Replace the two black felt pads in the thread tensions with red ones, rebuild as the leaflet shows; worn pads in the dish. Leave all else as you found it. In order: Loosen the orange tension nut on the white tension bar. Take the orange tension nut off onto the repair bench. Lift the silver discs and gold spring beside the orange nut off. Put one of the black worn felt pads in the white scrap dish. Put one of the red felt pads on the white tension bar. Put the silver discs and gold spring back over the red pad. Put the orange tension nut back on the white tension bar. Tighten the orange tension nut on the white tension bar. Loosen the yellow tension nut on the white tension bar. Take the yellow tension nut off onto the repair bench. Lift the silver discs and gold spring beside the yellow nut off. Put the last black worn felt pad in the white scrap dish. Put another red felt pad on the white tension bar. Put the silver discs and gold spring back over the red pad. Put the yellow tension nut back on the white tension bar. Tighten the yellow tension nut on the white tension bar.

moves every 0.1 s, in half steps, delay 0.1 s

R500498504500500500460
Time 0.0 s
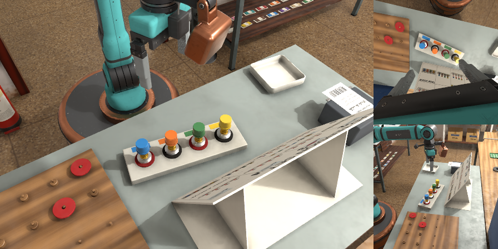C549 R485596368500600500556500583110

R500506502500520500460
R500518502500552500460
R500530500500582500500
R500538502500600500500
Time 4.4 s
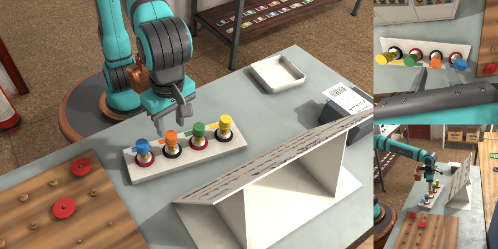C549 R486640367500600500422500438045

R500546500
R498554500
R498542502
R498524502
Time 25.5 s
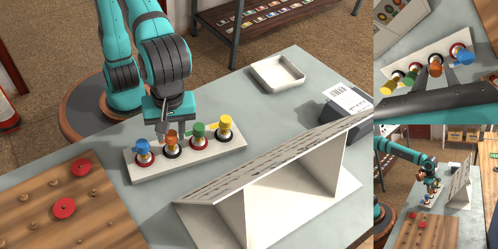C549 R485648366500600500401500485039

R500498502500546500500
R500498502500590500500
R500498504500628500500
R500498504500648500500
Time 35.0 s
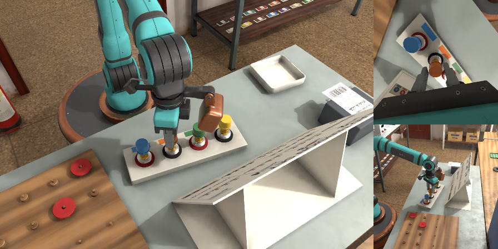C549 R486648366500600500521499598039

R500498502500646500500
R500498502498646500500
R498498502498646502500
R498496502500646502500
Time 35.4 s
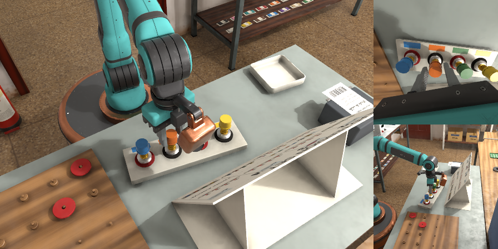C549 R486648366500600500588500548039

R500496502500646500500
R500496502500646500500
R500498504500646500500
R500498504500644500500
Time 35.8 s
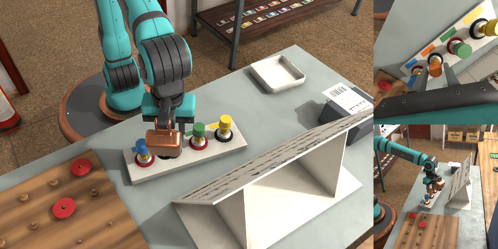C549 R486648366500600500597500474039

R500498504500638500500
R500498502500602500500
R500498502500562500500
hold
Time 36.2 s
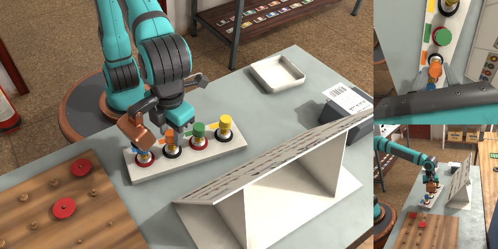C549 R486648366501600500565500424039

hold
hold
hold
R498496502500500500461
hold
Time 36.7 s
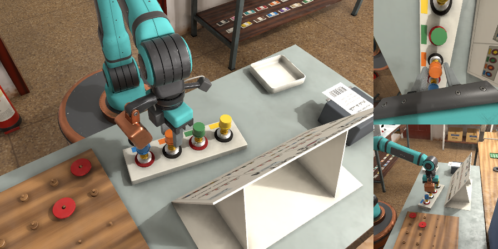C549 R486648366501600500562500421039

hold
hold
R500496502500492500500
R500496502500456500500
R500496502498412500500
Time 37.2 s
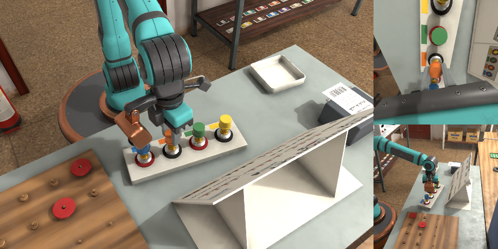C549 R486648366500600500563500422029

R500494502498374500500
R500494502498354500500
R500492500498348500500
R500492500498346500500
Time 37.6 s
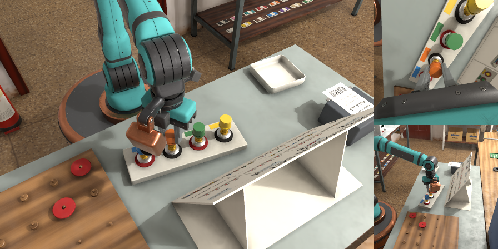C549 R486648367500600500596500472029

R500492500498346500500
R500490500498344500500
R500490500498344498500
R500490502498344498500
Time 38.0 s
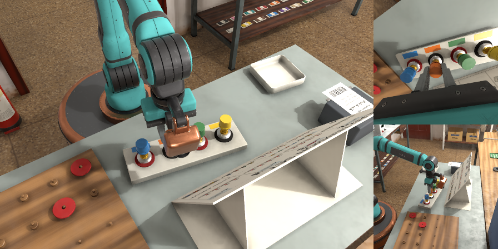C549 R485648367500600501587500550029

R502490502500346498500
R502490502500346498500
R502490502500346498500
R502490502500352498500
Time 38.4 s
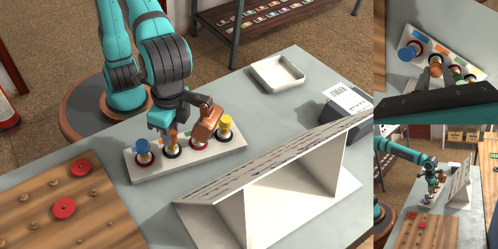C549 R485648366500600500534500594029

R500492502500390500500
R500496502500434500500
hold
hold
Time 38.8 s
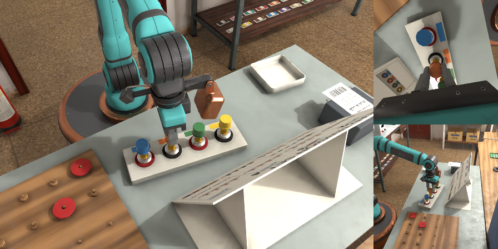C549 R485647366500600500470500595029

hold
hold
R500482502
R498468508
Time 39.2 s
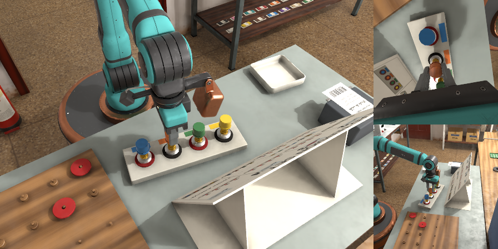C549 R485647366500600500466500594029

R495458534
R492458568
R489470604
R488484626
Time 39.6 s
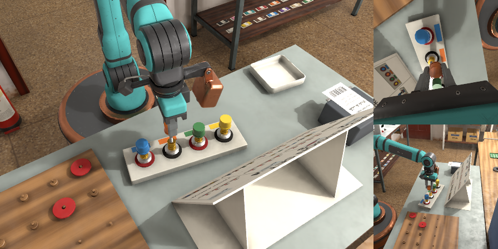C549 R485642373500600500466500594029

R488514628
R490542616
R495580584
R498606550
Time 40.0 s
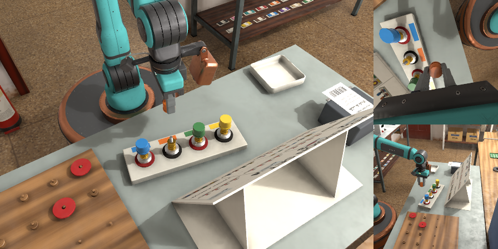C549 R483646391500600500466500594029

R499610522
R498598508
R498570504
R498544504
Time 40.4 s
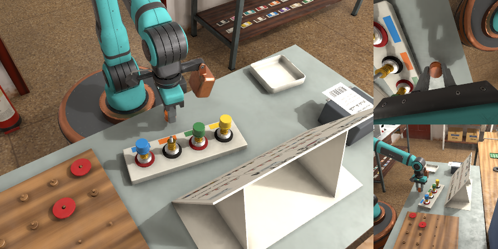C549 R483662393500600500466500594029

R500524502
R500512502500498500514
R500504502500498500512
hold
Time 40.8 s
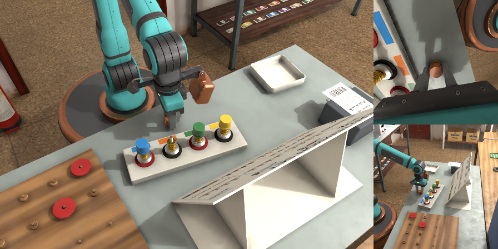C549 R483665394500600500466500594041

hold
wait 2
R500464502
R500430502
R502390500
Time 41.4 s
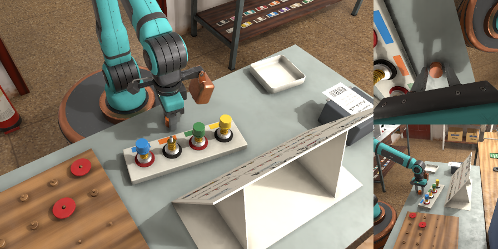C549 R483664394500600500465500594041

R502374494498506500506
R503388474500526500500
R503416454500552500500
R504452428500580500500
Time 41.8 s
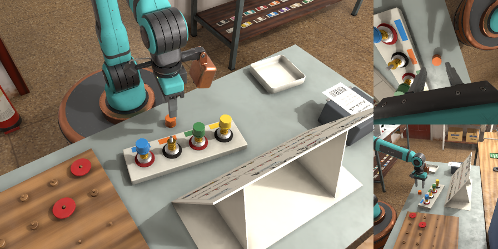C549 R484648393500600500468500595047

R505478408500600500500
R507490396500610500500
R507496396500610500500
R505502408500594500500
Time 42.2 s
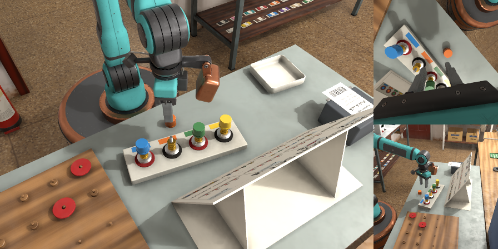C549 R485643378500600501520499598047

R504508426498574500500
R500508452498546500500
R501504476
hold
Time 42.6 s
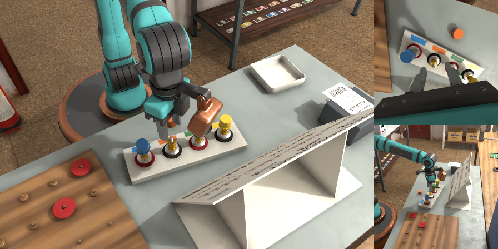C549 R485644367500600501555499583047

hold
hold
hold
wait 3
R500524504
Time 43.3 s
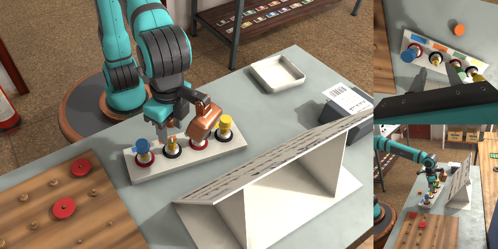C549 R485644366500600500557500582047

R500552504
R500578504
R500586504
R500570504
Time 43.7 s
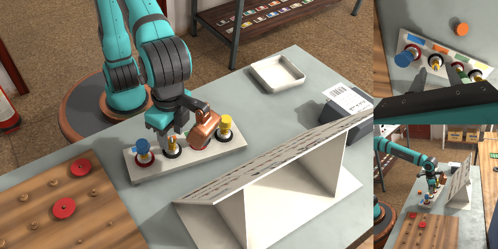C549 R485653366500600500557500582047

R500546504
R500524502
R500510502
hold
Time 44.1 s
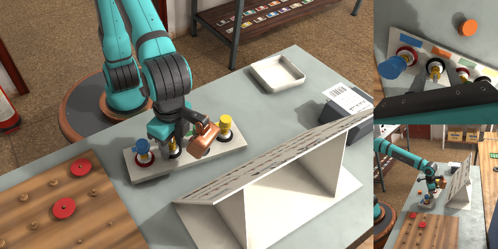C549 R485660366500600500557500582047

hold
hold
R498498502500500500460
R498498502500500500460
R498498502500500500464
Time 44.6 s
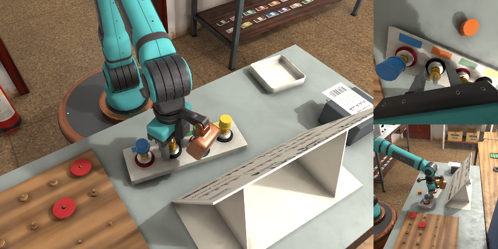C549 R485660366500600500557500582036

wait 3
R500480502
R500464502
R500444502
R500432502
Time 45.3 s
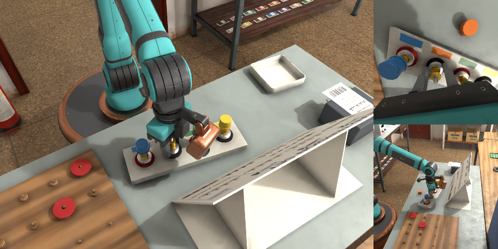C549 R485658366500600500557500582035

R500426502
R498426506500498500500
R489436518500482500500
R475452537500460500500
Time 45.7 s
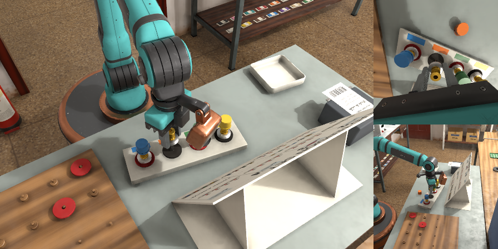C549 R485649366500600500557500582035

R460468557500432500500
R448482574500412500500
R439490584500398500500
R435496588500394500500
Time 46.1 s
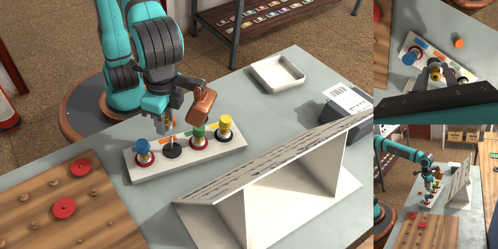C549 R481643373500600500533500595035

R441512582500400500500
R450534572500414500500
R466572551500440502500
R479604533
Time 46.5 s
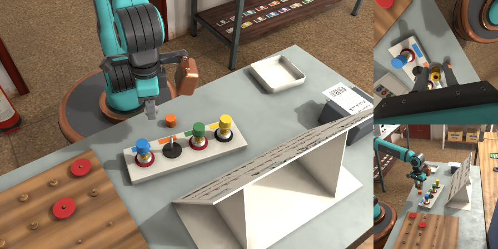C549 R472644385501600500480500598035

R489614516
R494606508
R496576504
R498548504
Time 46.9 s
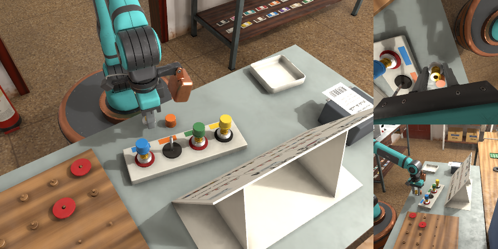C549 R469662389500600500466500594035

R500524502
R500512502500500498515
R500506500500498498513
hold
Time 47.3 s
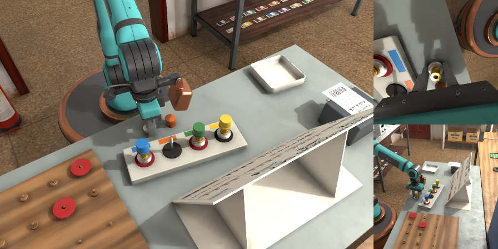C549 R469666389500600500466500594035

R500498502500500500500
hold
hold
R498498502
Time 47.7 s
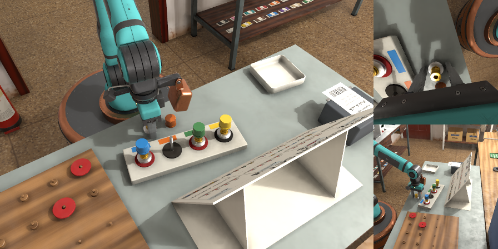C549 R469667389500600500466500594048

hold
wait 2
R500458504
R502418504
R504380502
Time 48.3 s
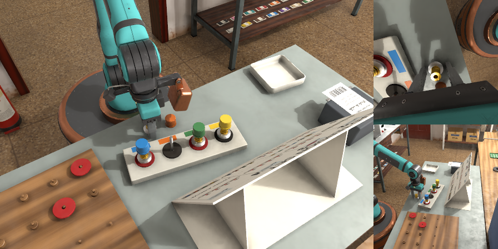C549 R469663389500600500466500594048

R508366498500504500516
R517386481500524500500
R529414463500552500500
R544450441500580500500
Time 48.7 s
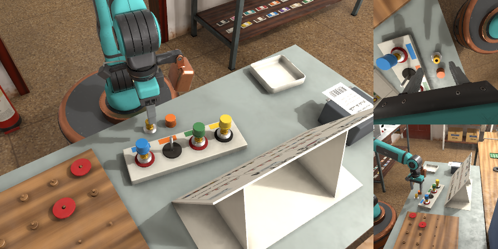C549 R471647388500600500471500596064

R554474424500600500500
R561490416500610500500
R561498416500610500500
R556504426500594500500
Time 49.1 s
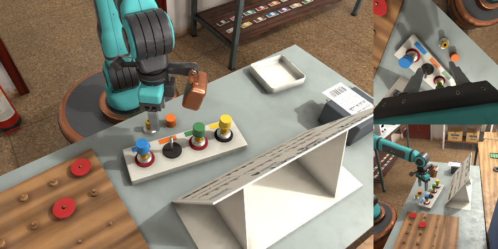C549 R480643375500600500527500596064

R544510441500574500500
R529508463498546500500
R515504481
hold
